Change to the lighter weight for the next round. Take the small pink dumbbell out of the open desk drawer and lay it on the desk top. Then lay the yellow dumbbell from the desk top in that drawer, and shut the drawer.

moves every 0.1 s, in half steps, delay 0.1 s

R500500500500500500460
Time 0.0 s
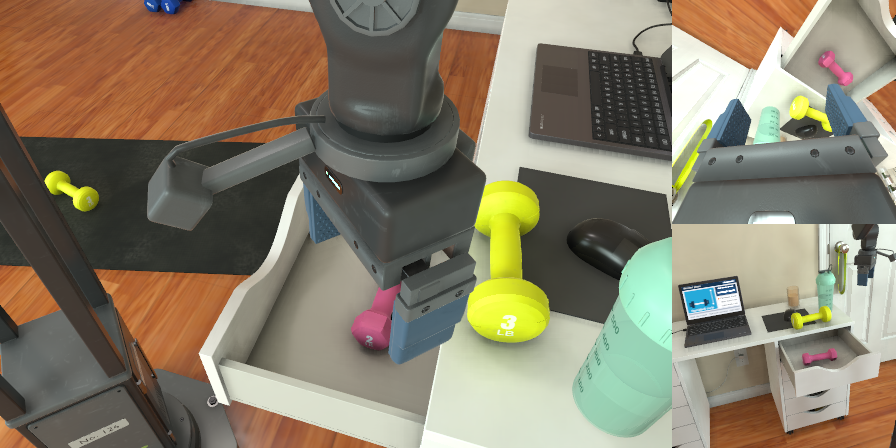C546 R506567298500600500453500589094

R502506509500508498460
R503514523499522498460
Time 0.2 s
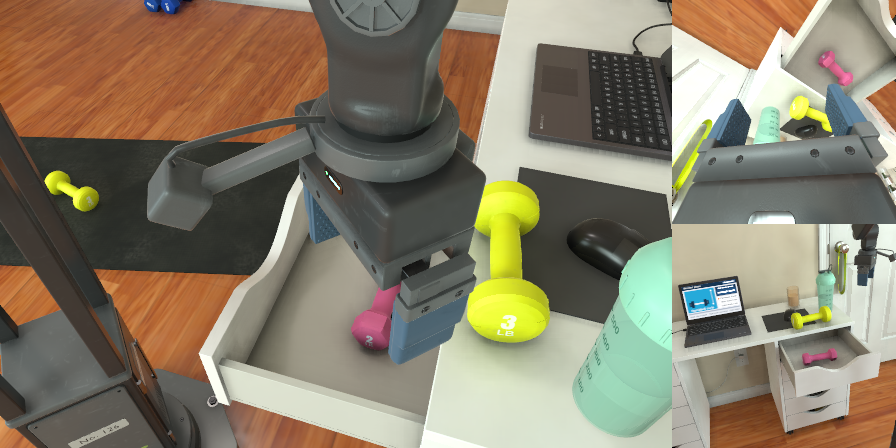C546 R506567298500600500454500589094

R505524542499538496500
R508532555499552494500
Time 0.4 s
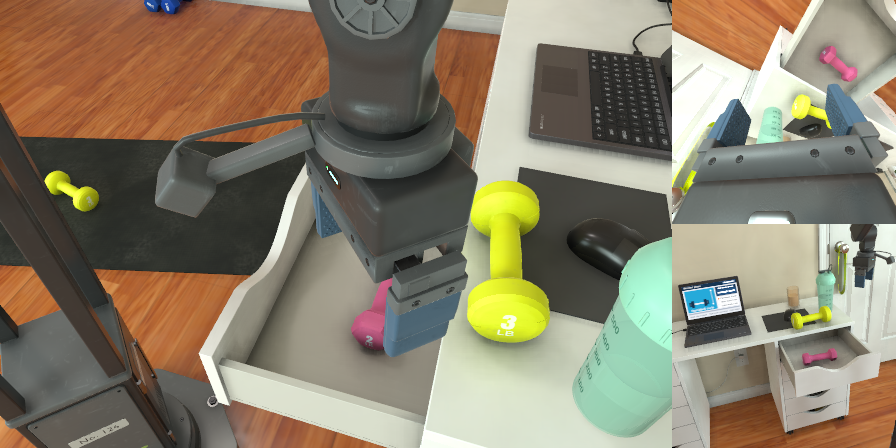C546 R506569301501600499463501593090

R508536561502560492465
R510538564502562490500
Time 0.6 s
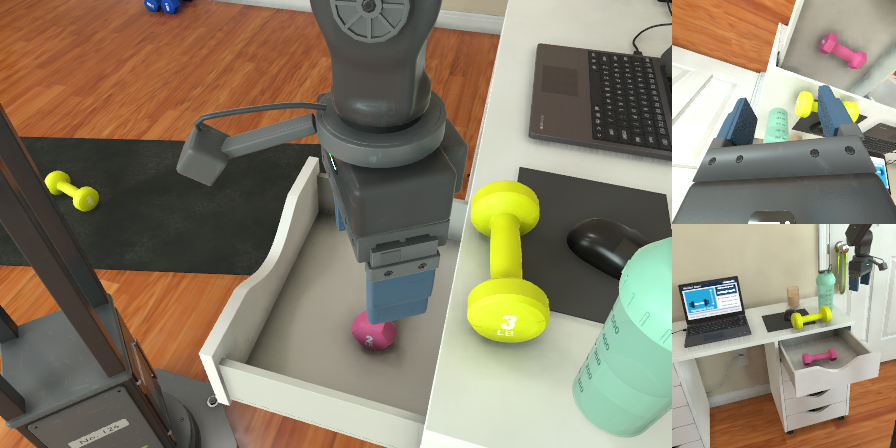C546 R507573307503600499482502598072

R509540566504562491500
R509540566506562491500
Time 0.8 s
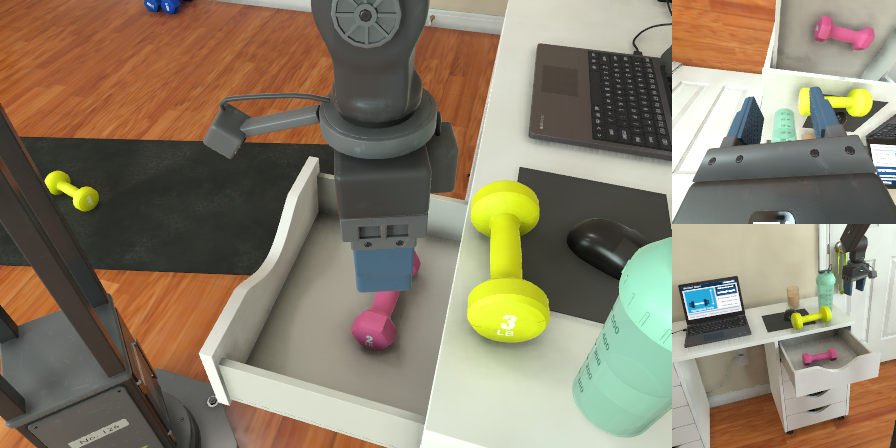C546 R509577314507600498505501600055

R507538565508562492500
R507538565508562492500
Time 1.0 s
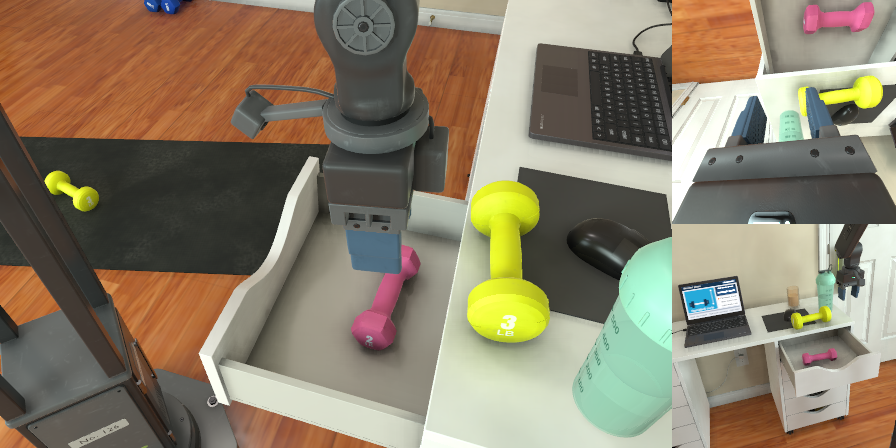C546 R510581321509600499527499596050

R509538566508562492500
R510538564510562492500
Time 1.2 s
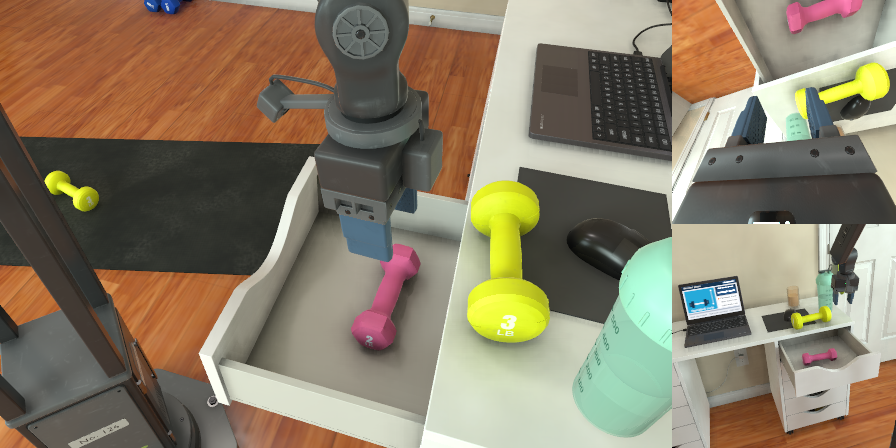C546 R510585328512599499547495588050

R510540564512562493500
R508544563514560493500
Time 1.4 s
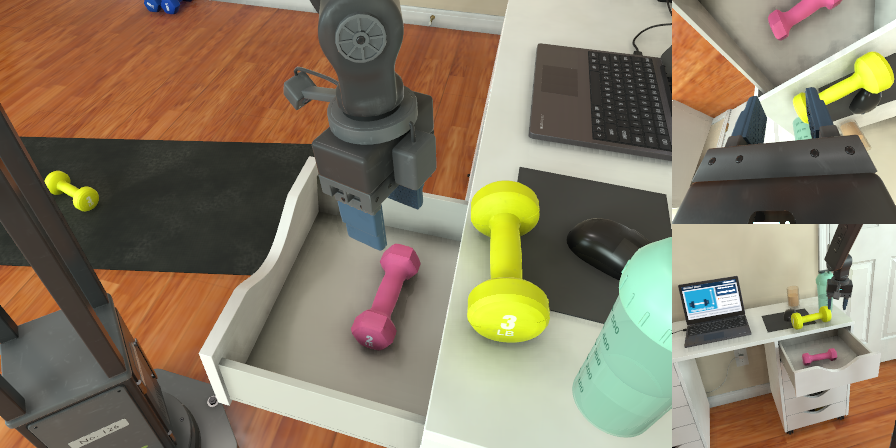C546 R512589334515599500566490575050

R506548561514560493500
R509548560516560493500
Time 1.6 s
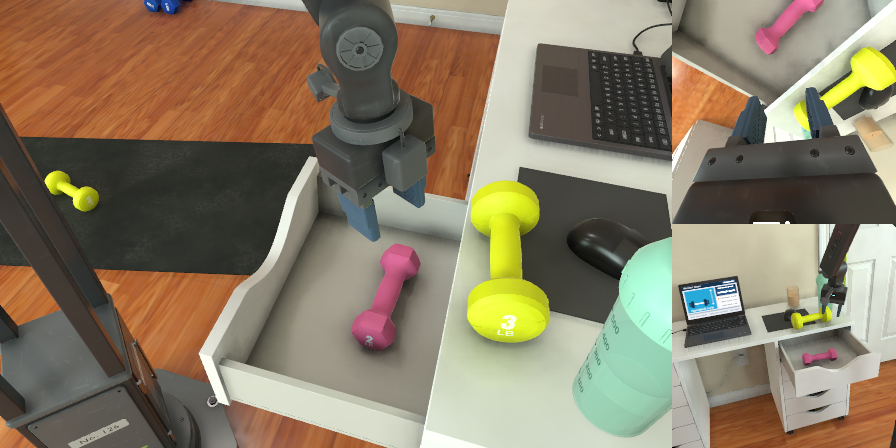C546 R512594341517598501580485559050

R509552558516562493500
R508558555517562496500
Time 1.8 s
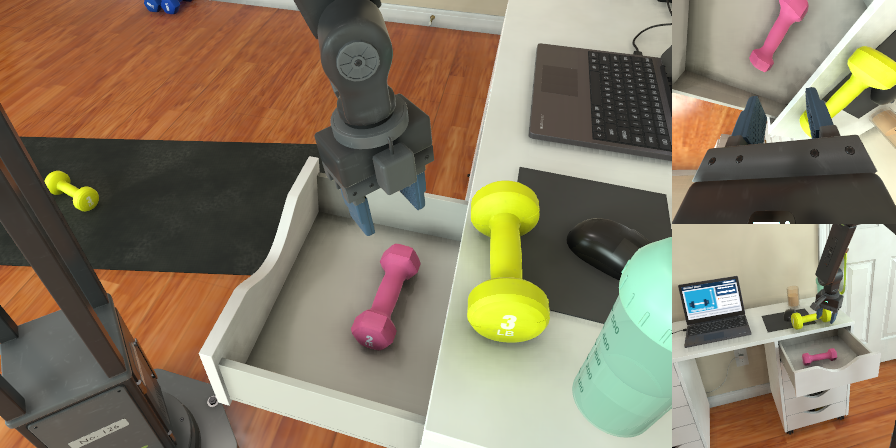C546 R514599347520598502590481539050

R506566553517560496500
R505574548517560498500
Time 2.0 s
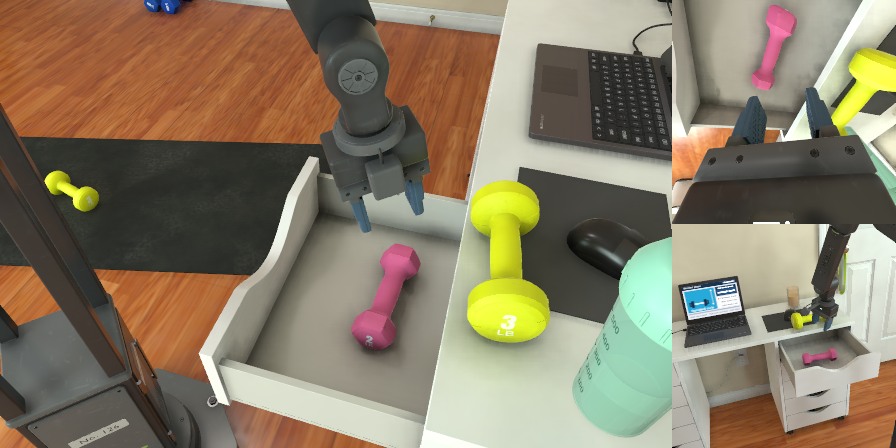C546 R514605353522598503596478517050

R504576544517556498500
R505574538517554498500
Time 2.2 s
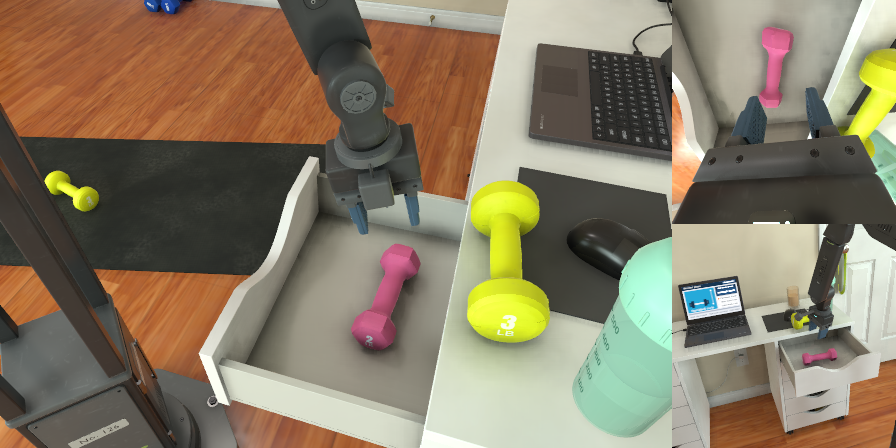C546 R515613358523597504597477495050

R503560530515542499500
R502540519510528500500
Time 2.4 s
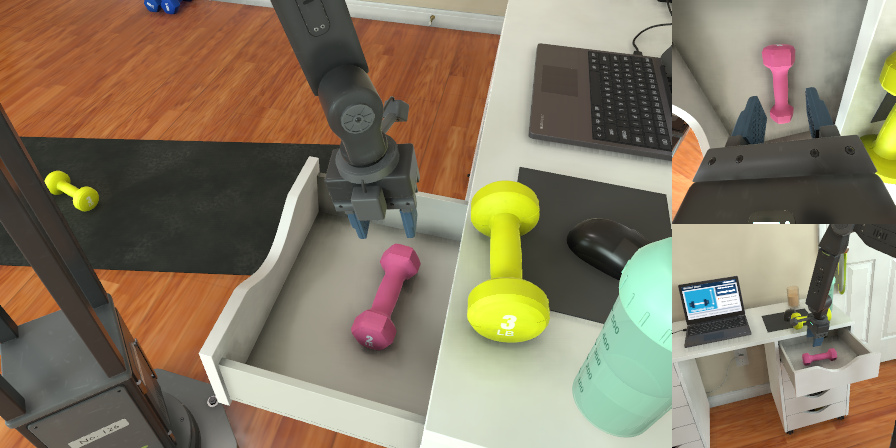C546 R516621361525597505594477476050

R502520511504516499500
R501510506502508499500
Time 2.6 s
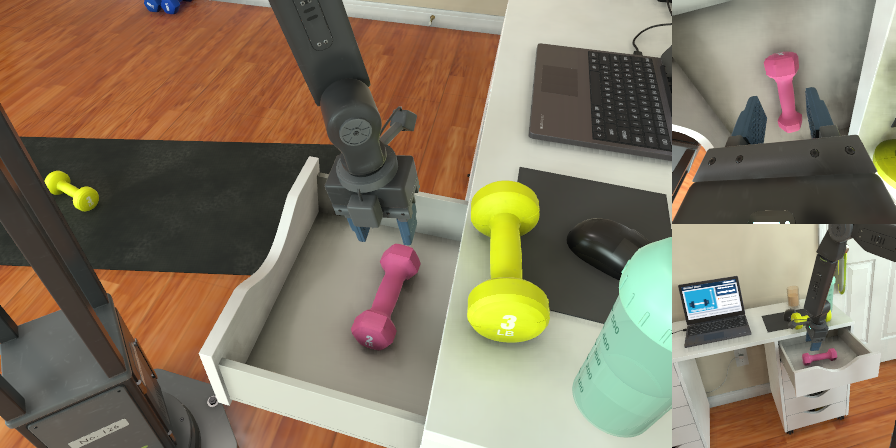C546 R516624363525597506592478468050

R501506504
R501504502500502500500
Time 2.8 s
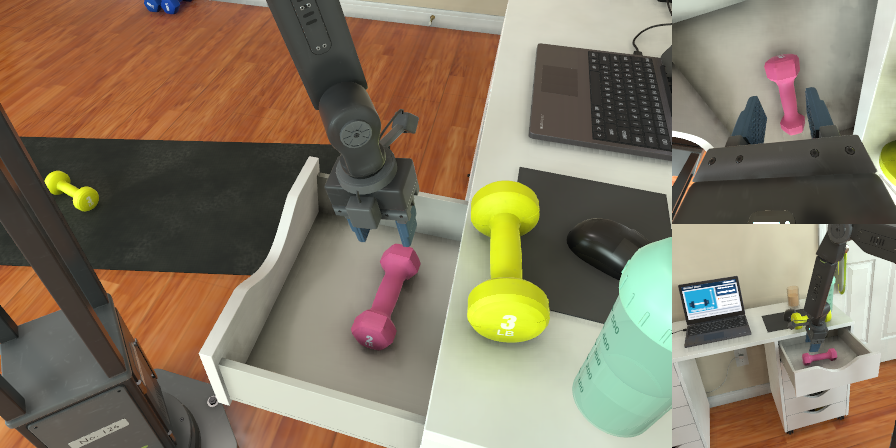C546 R516625363526596506591478465050

R500502502
hold
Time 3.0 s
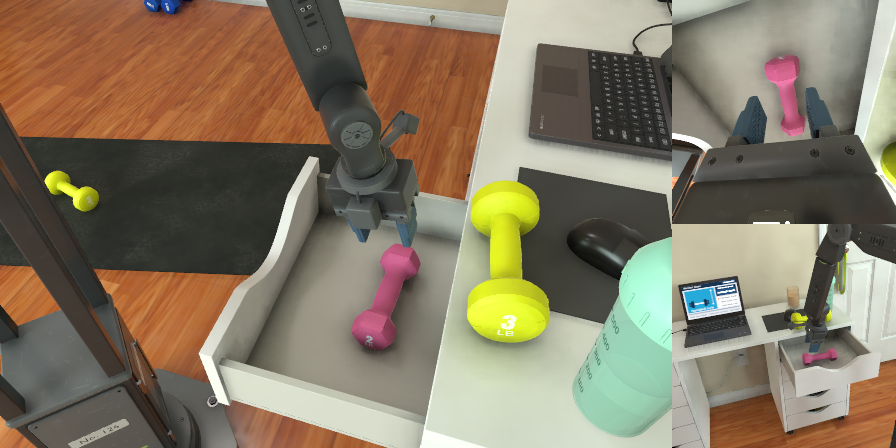C546 R516626364526596506591478464050

hold
R500500498
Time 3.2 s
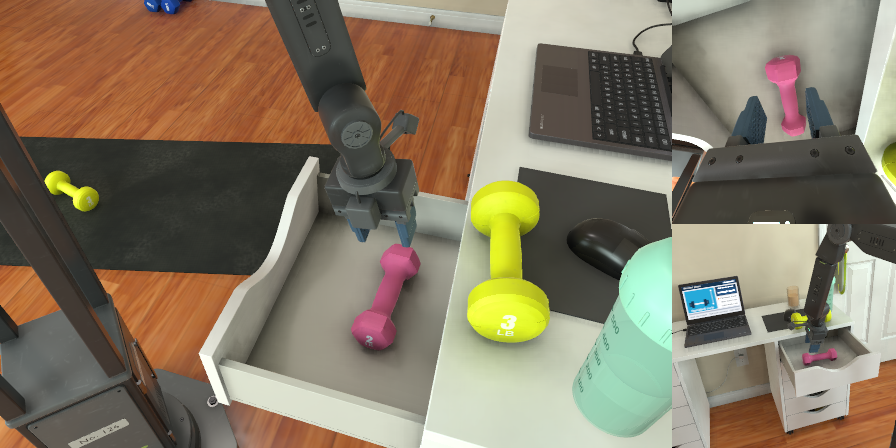C546 R516626364526596506591478464050

R498508489
R497520479
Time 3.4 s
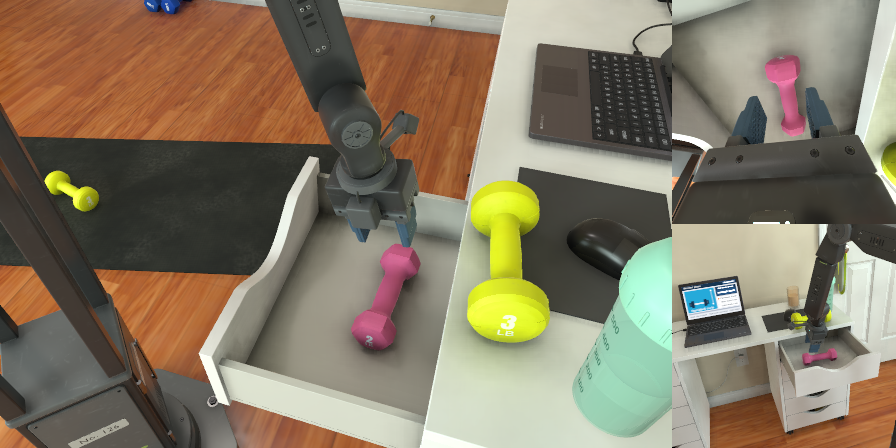C546 R516626364526596506591478464050

R494534466498500500500
R494544455
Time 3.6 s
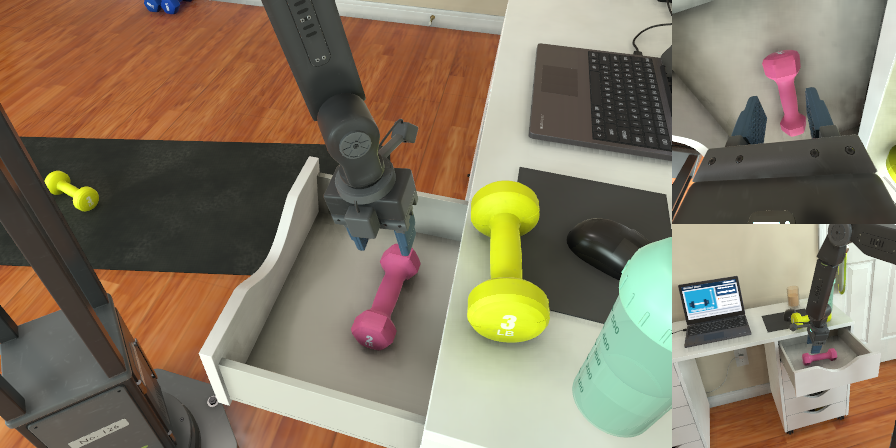C546 R515628361526596506591478464050

R497552458498502500500
R501556467
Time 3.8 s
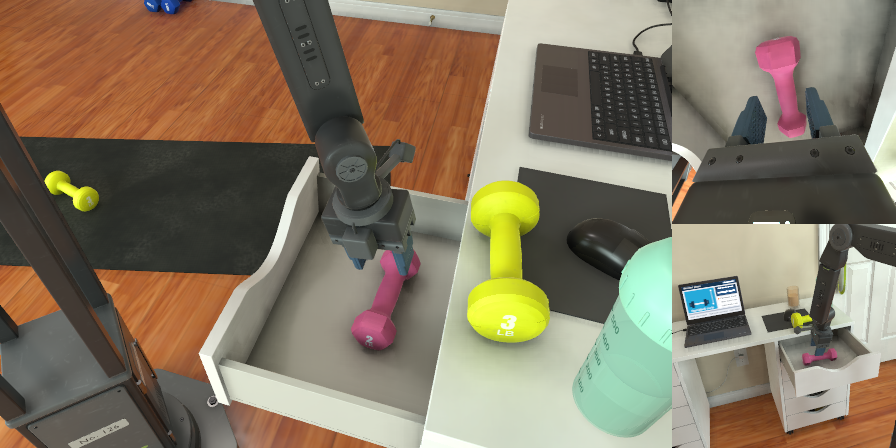C546 R515633356526596505591477464050

R506552481
R510546492
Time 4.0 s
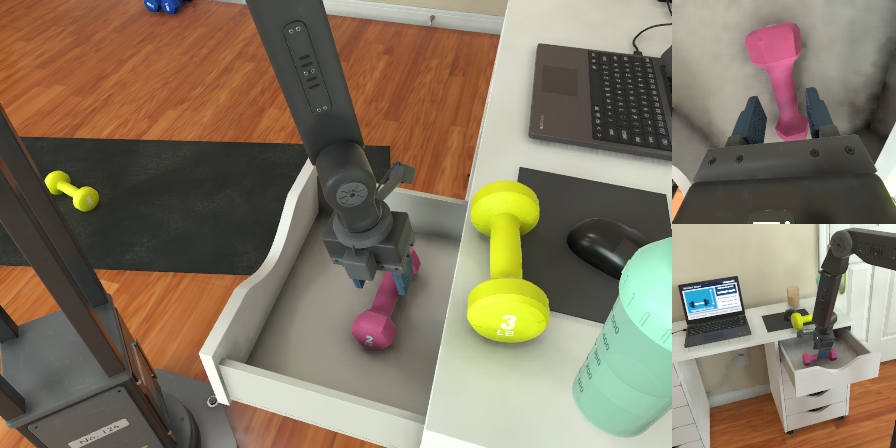C546 R515639353526596504590477464050

R511536498
R508528500
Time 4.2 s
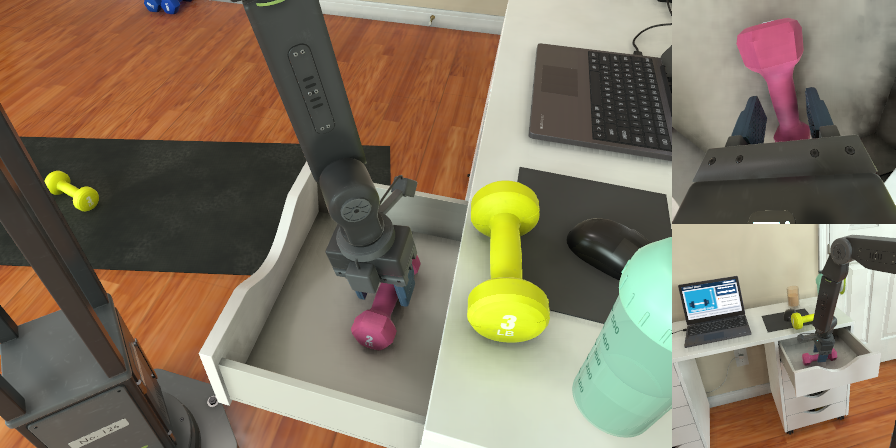C546 R516643353526596504590477464050

R504514501
hold
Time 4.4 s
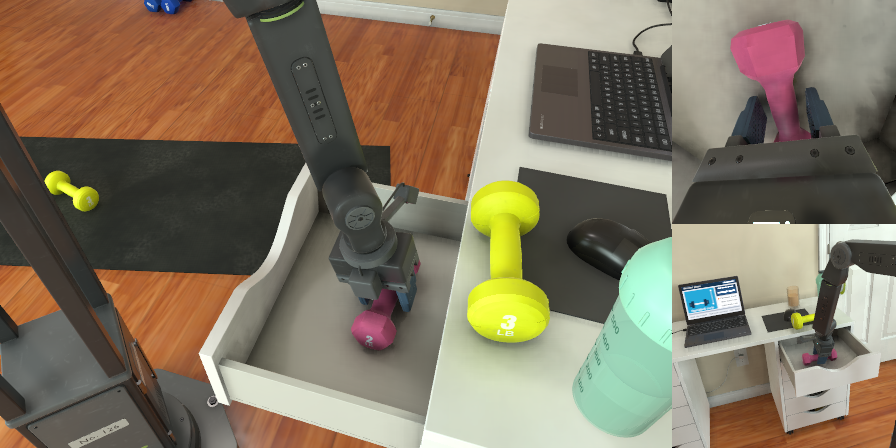C546 R517647353526596504590477464050

R502500500
hold
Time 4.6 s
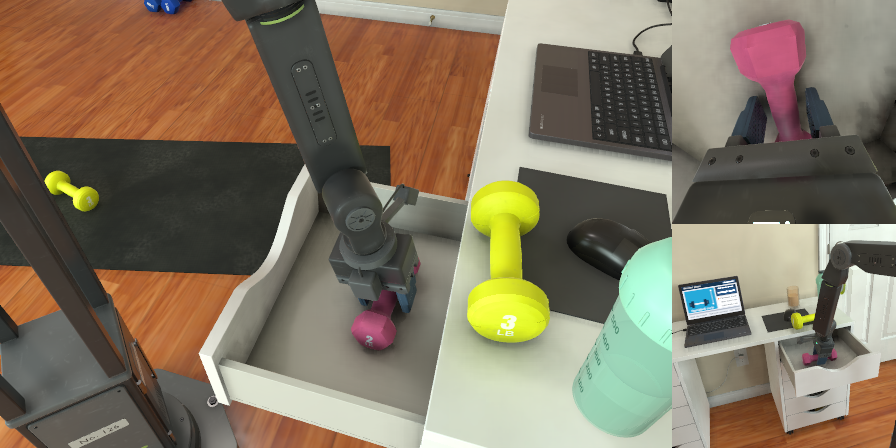C546 R517647353526596504590477464050

hold
hold
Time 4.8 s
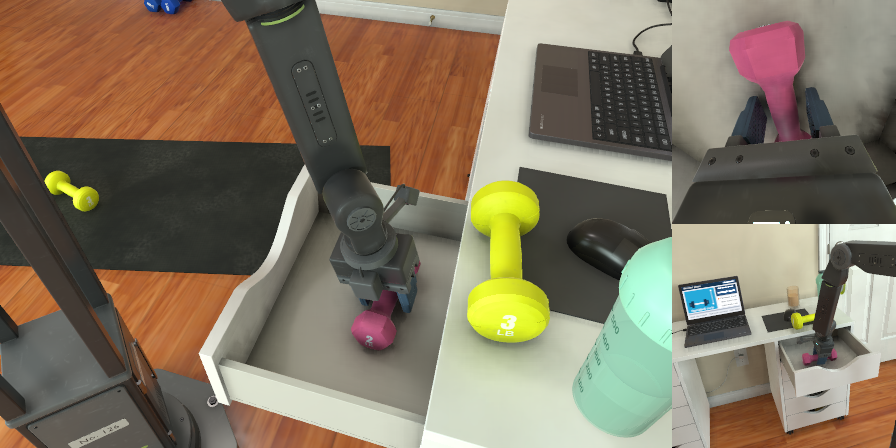C546 R517647353526596504590477464050

R500500500500500500460
R500500500500500500460
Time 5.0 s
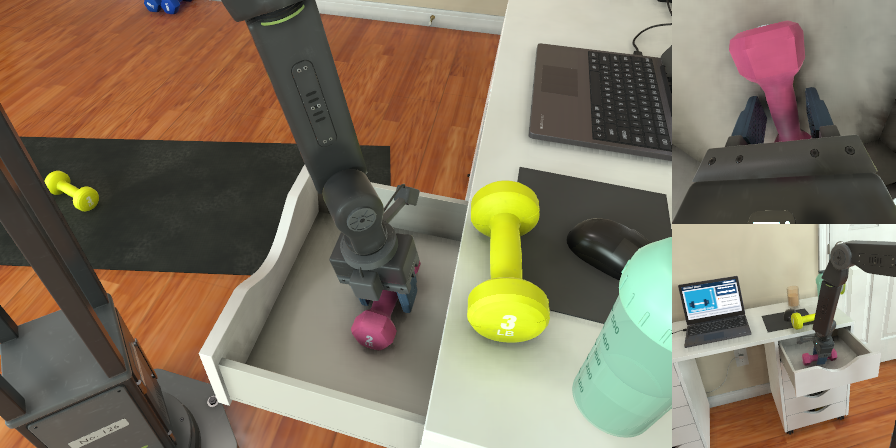C546 R517647353526596504590477464050

R500500500500500500460
hold
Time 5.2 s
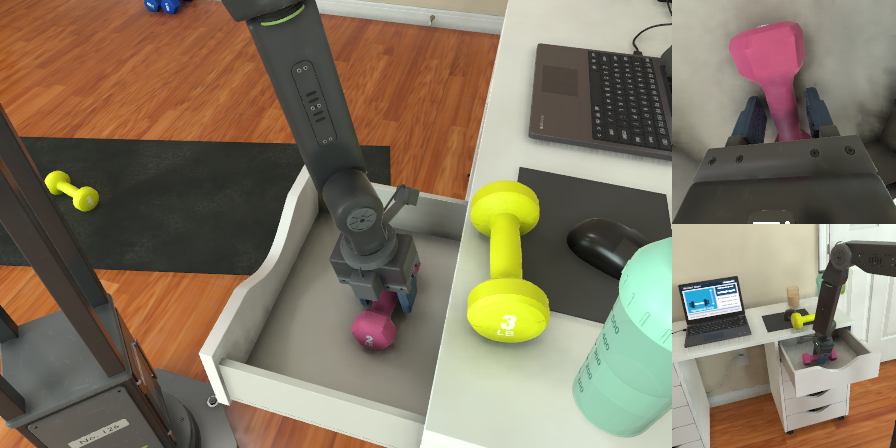C546 R517647353526596504590477464050

R500500500500500500460
R500500500500500500464
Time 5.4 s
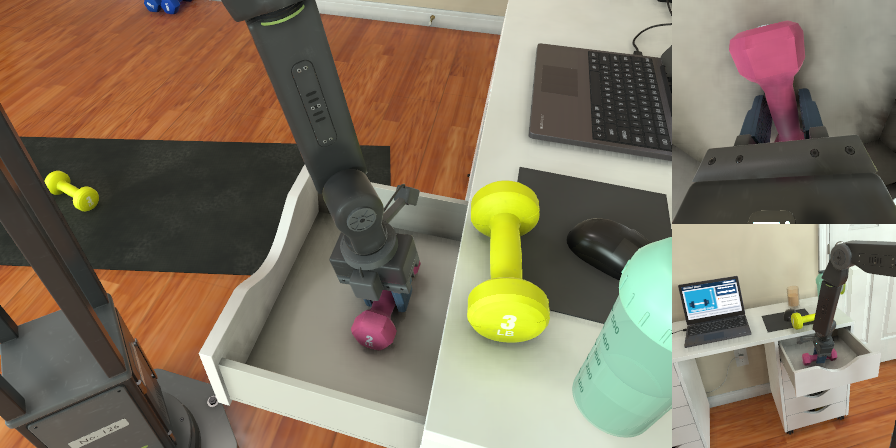C546 R517647353526596504590477464032

hold
R500500500500500500500
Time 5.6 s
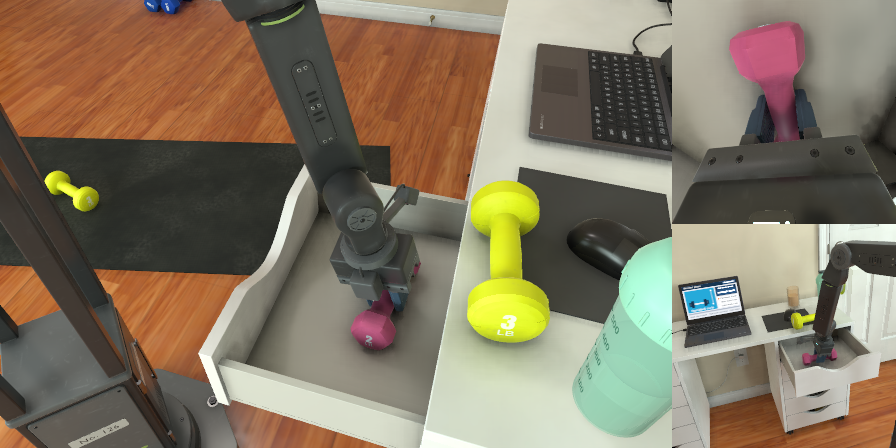C546 R517647353526596504590477464028

R500492500
R500478500
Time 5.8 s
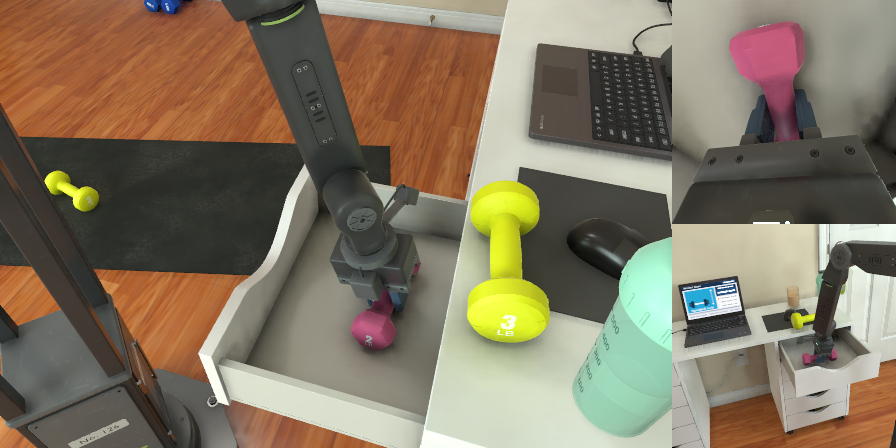C546 R517647353526596504590477464028

R502464500
R504458501
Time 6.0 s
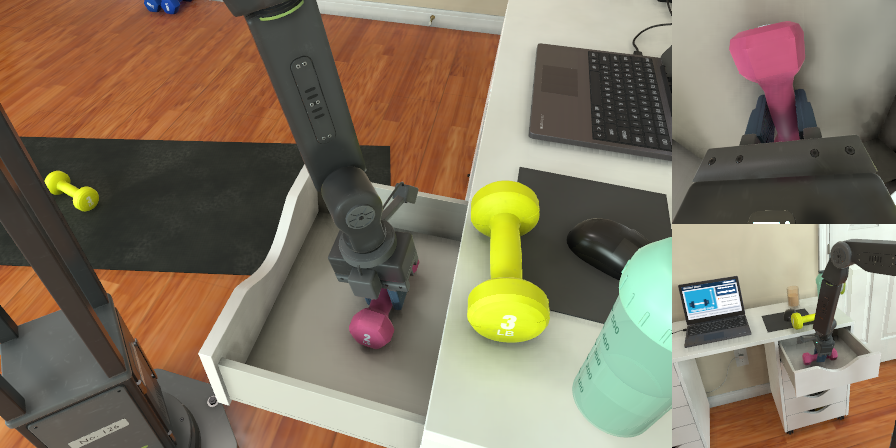C546 R517645353526596504591477464028

R500464500
R500478500
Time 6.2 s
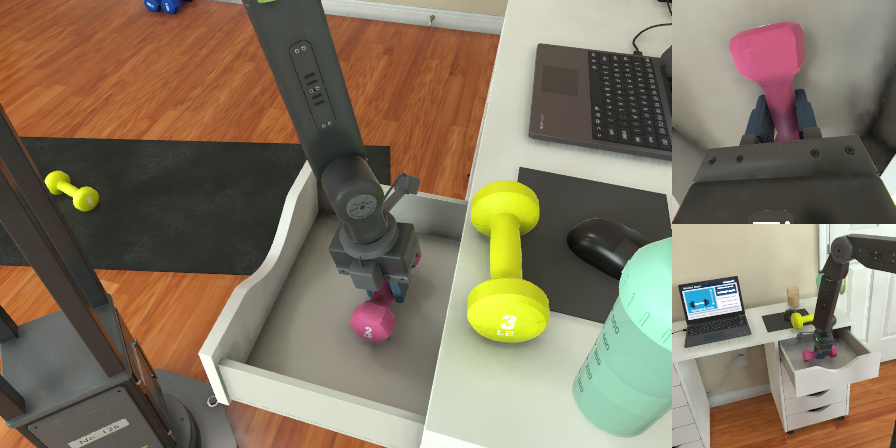C546 R517641353526596504591477464028

hold
hold
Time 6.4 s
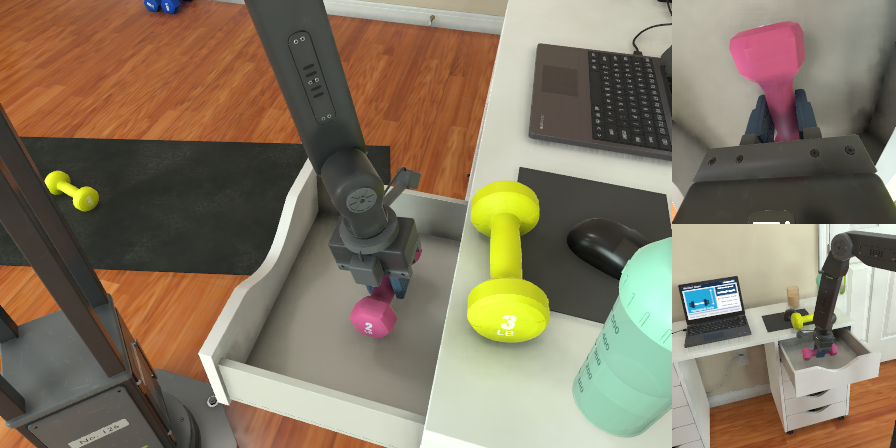C546 R517640353526596504591477464028

hold
hold
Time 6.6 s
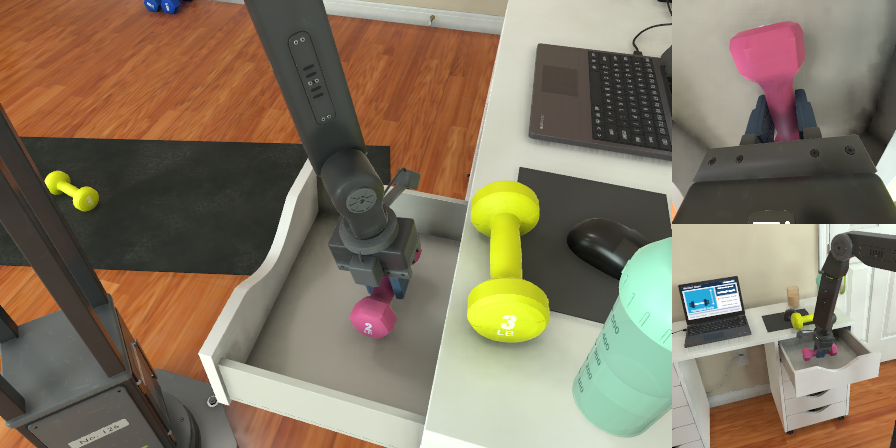C546 R517640353526596504591477464028

hold
R503478505500500502500
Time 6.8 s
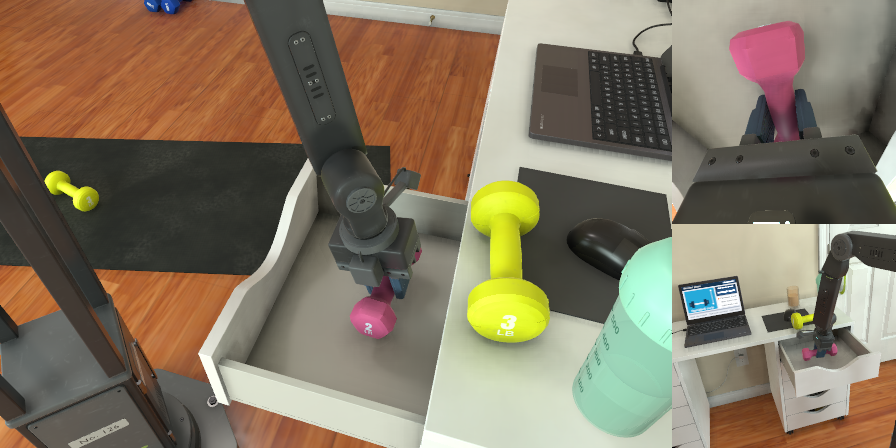C546 R517640353526596504591477464028

R507460516498500508500
R510438527499498514500
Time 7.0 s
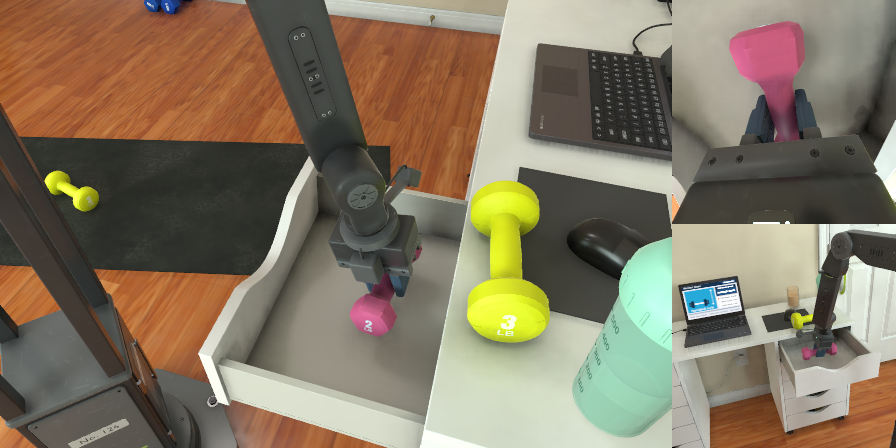C546 R517639353526597504591477464028

R512424538500498518500
R518416554500498516500
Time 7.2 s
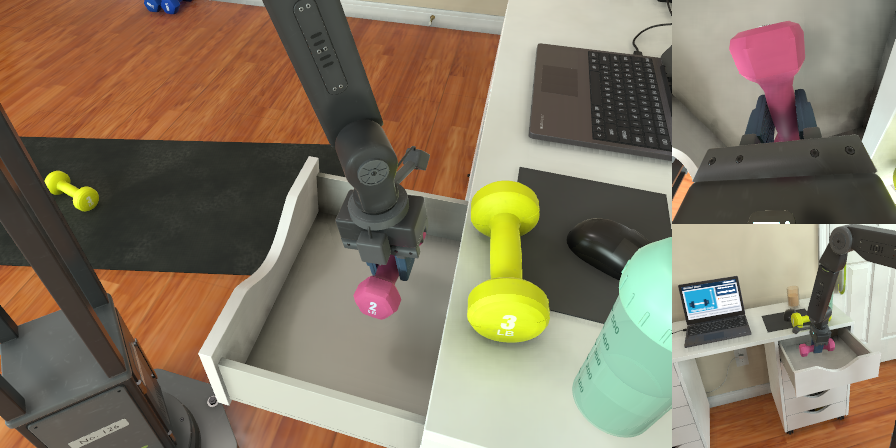C546 R518631357519598503592483465028

R526418564499498512500
R532428575
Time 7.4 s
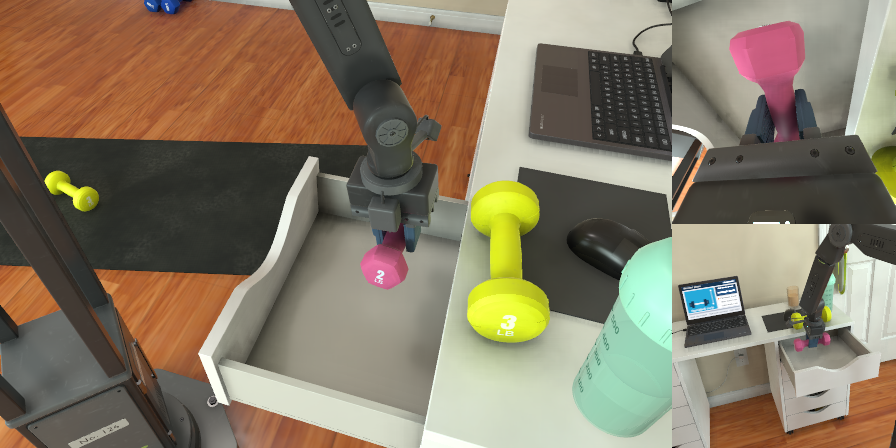C546 R520623362514599503593488465028

R536438582502496499500
R541446588503496495500
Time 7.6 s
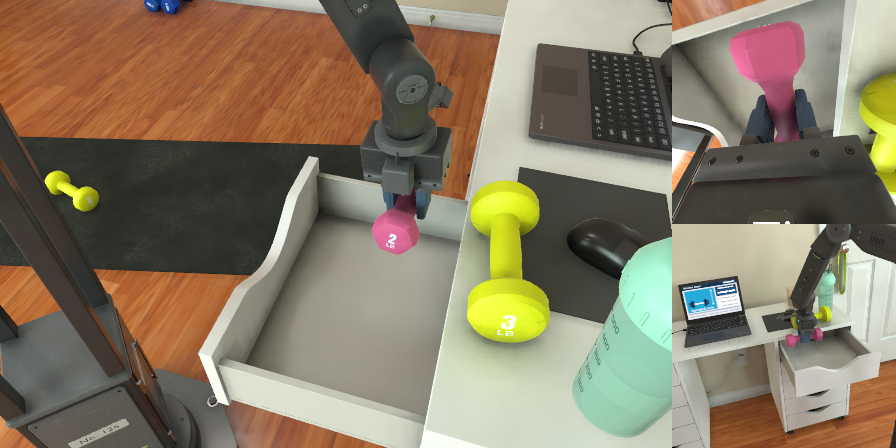C546 R524617370512599503594490466028

R545452589504496491500
R557460583505498489500
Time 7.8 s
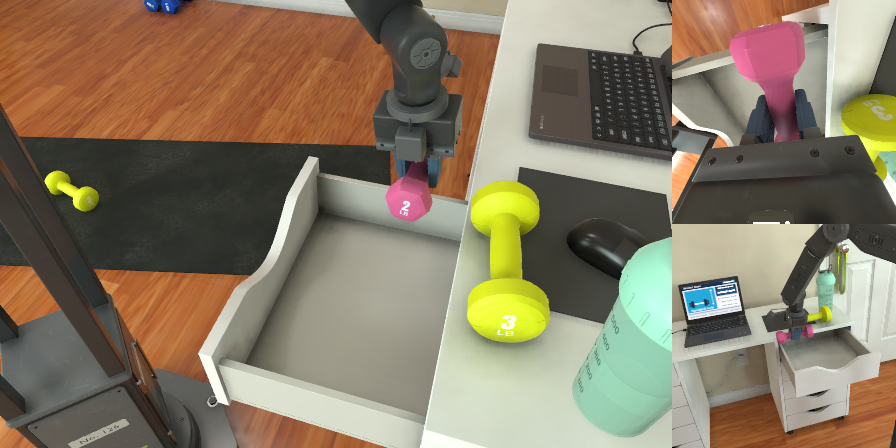C546 R528611380514599505594488467028

R570466568504498484500
R589476533501496480500
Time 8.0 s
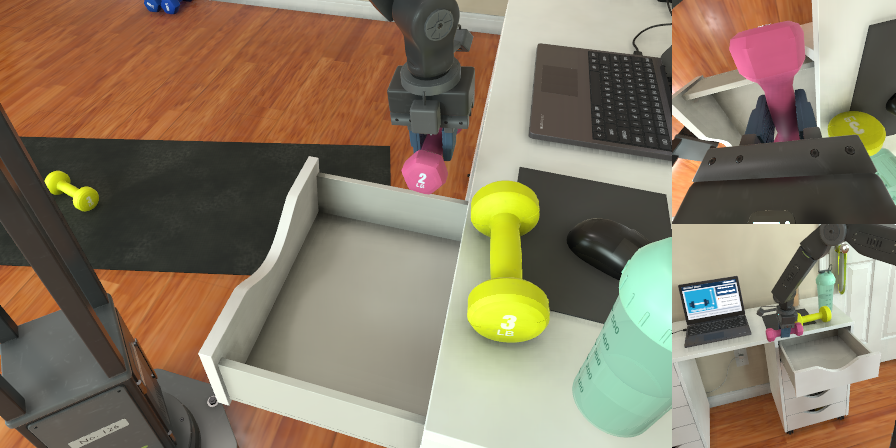C546 R532609386517598506594485468028

R601488499495496476500
R600504476493498478500
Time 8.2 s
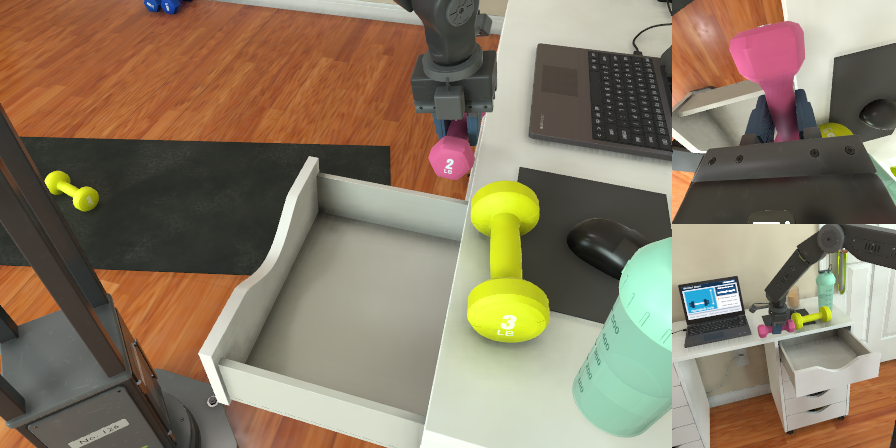C546 R544607391526596506593477469028

R588514473494498480500
R556526478497498487500
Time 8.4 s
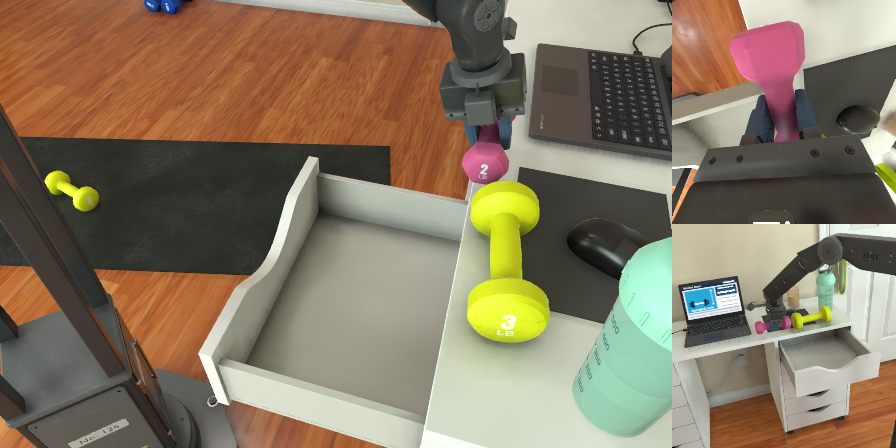C546 R554608388532595503591470471028

R526532487
R506528493
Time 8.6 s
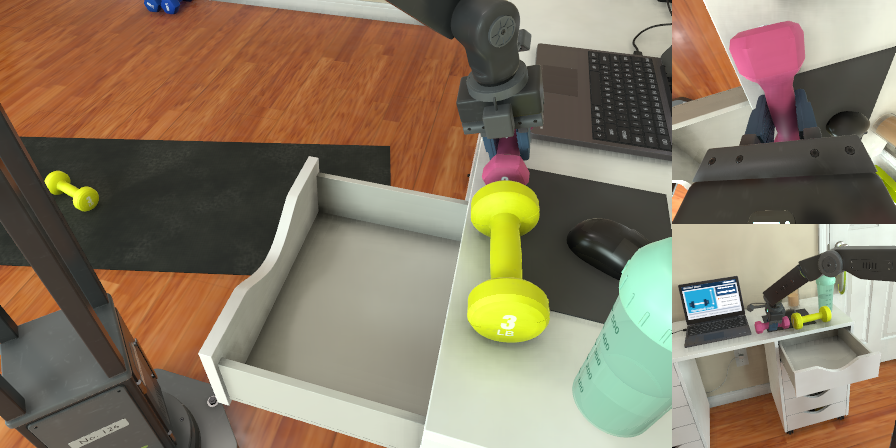C546 R558610387535593503590467471028

R503518497
R502506499
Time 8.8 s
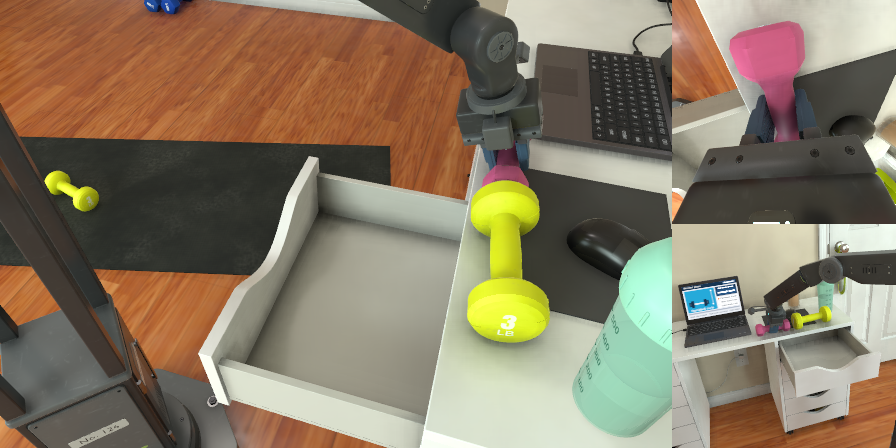C546 R559615386536593503590466472028

R500500500
hold
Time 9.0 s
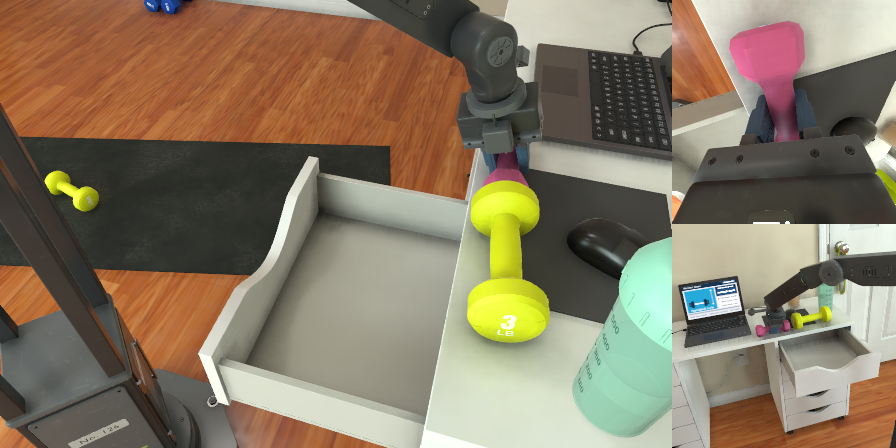C546 R559615386536593503590466472028

hold
hold
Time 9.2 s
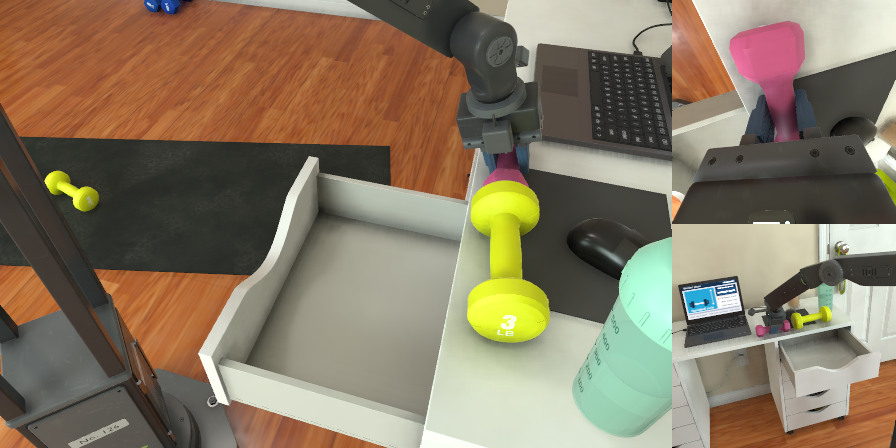C546 R559615386536593503590466472028

R500502500500500500518
hold
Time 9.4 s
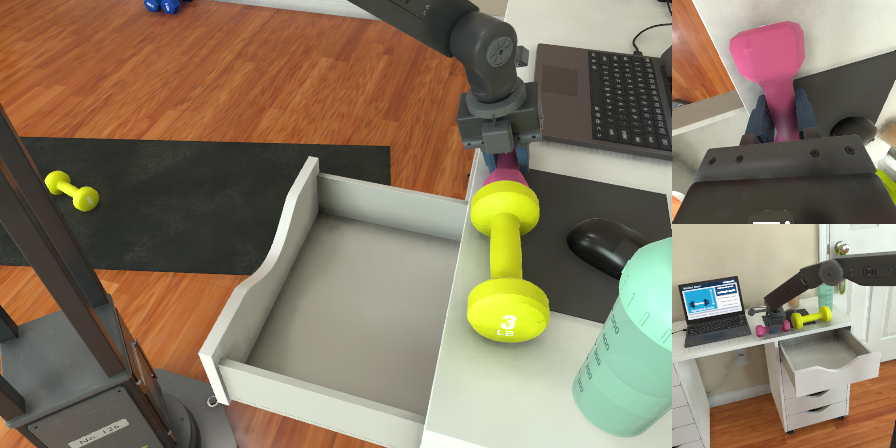C546 R559615386536593503590466472028

hold
hold
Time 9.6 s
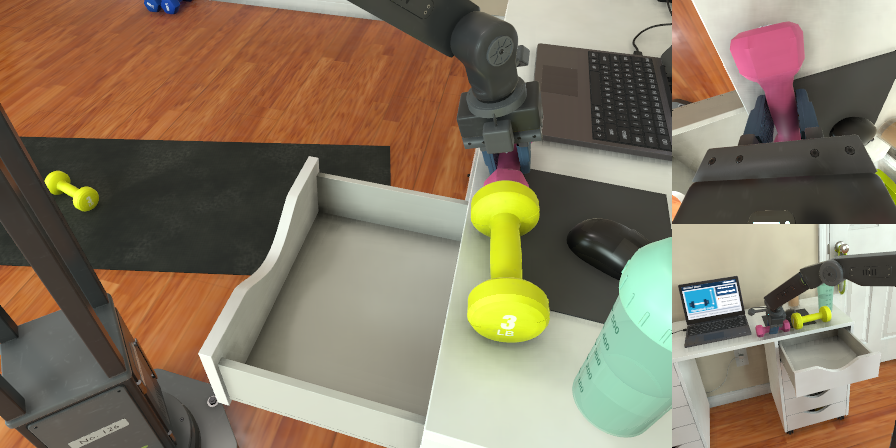C546 R559615386536593503590466472030

hold
hold
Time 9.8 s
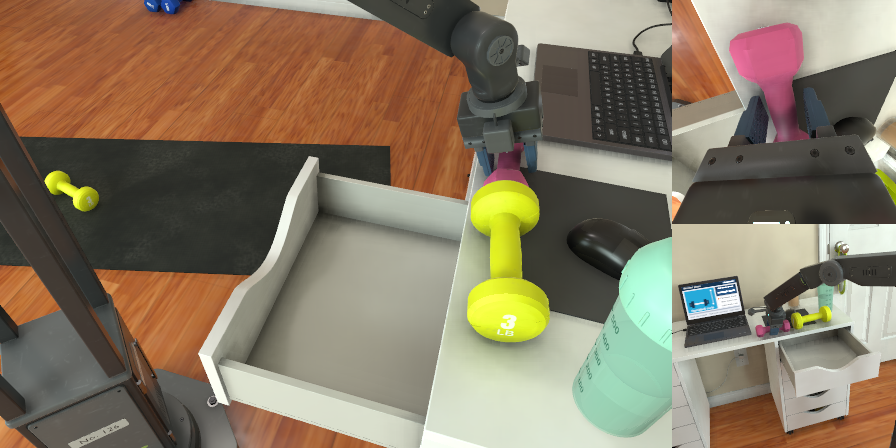C546 R559615386536593503590466472046

R498500500
R494484499
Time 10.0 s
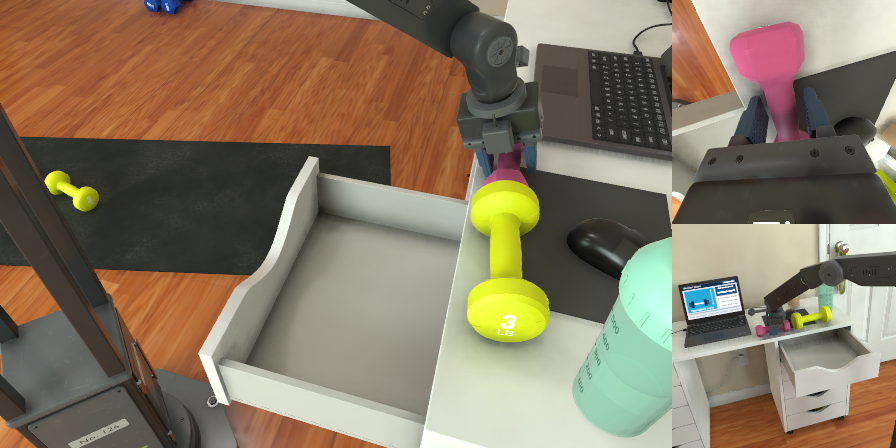C546 R559616386536593503590466472046

R488464499500500500514
R482438496500500502500
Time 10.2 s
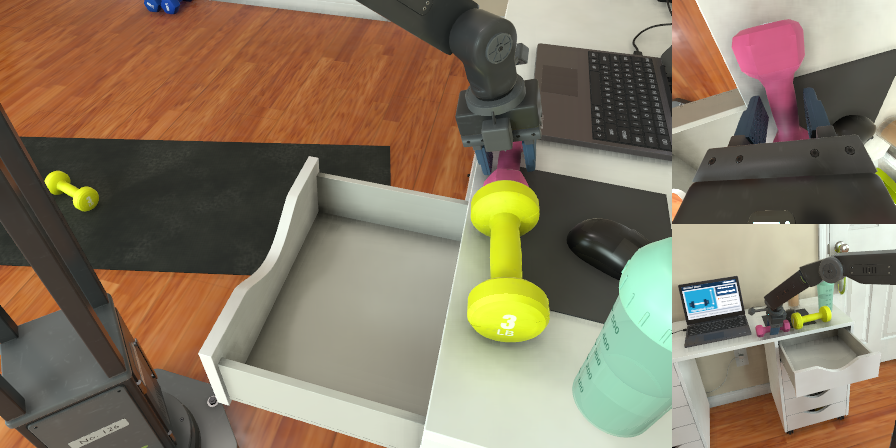C546 R559614386536593503590466472046

R476422488501500506500
R477416468499498512500
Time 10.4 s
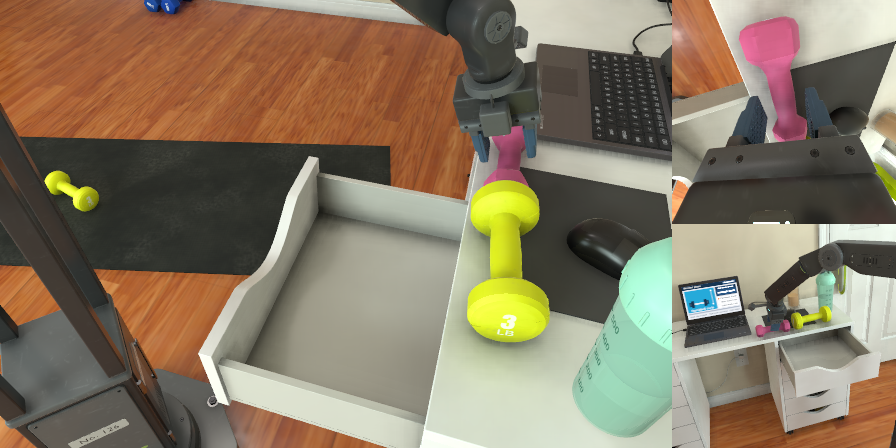C546 R557609385536593503590466472049

R478426446498496516500
R478452419498494516500
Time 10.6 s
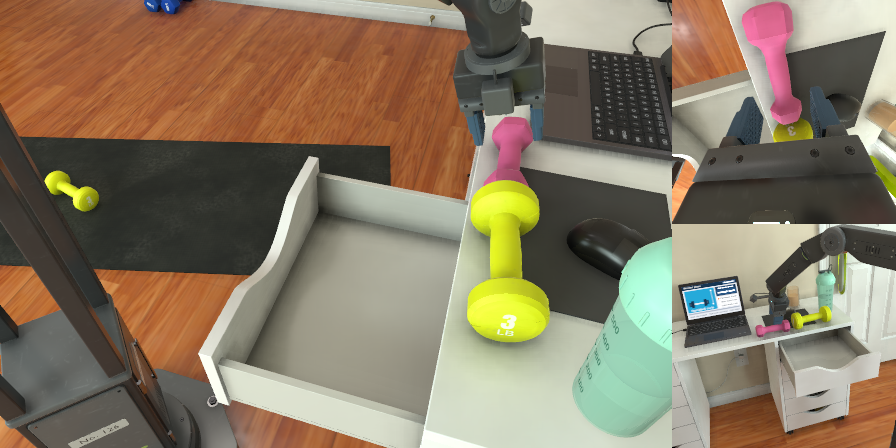C546 R554600383533594503591469472060

R476478402496494516500
R476496400496494516500
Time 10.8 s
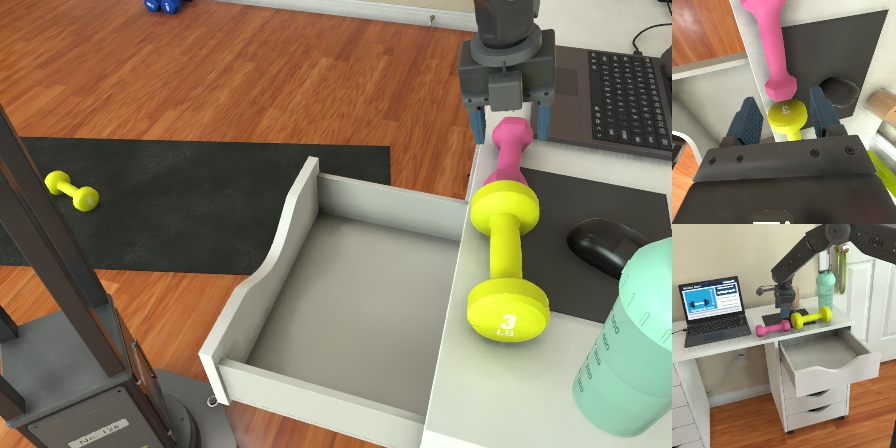C546 R552594375527596503593474474060

R479502413497494512500
R483504439498496508500
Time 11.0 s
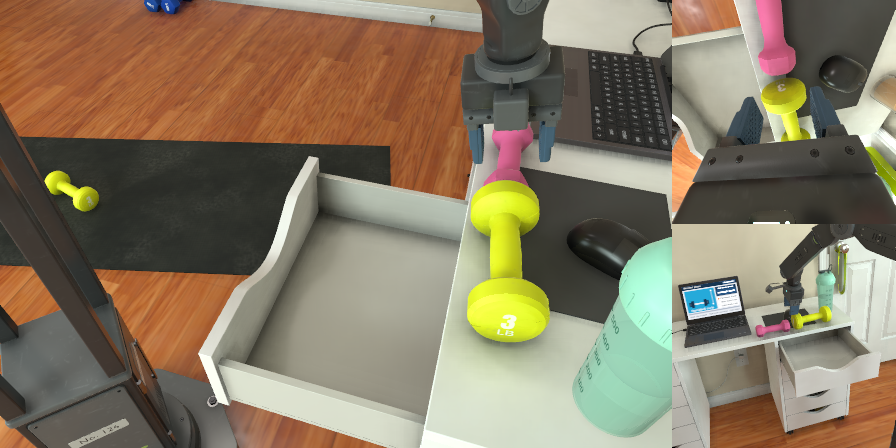C546 R549593362521598502595480477060

R490502463499496506500
R496498481
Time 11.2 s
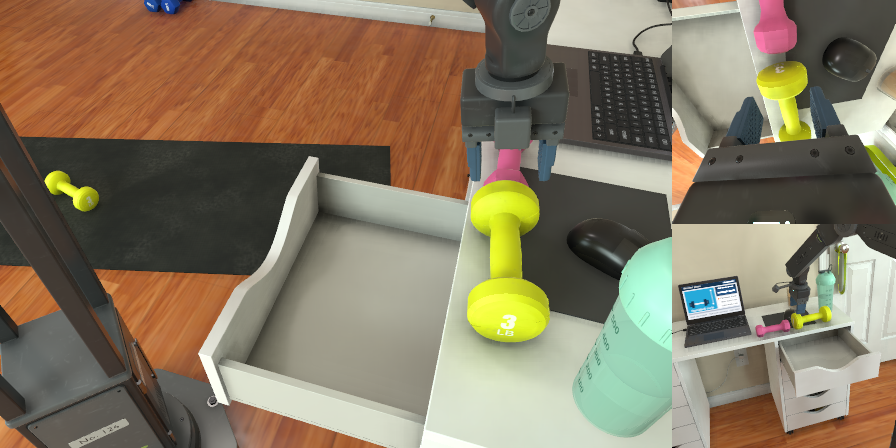C546 R547594358519598502596482479060

R498500489
R499500496
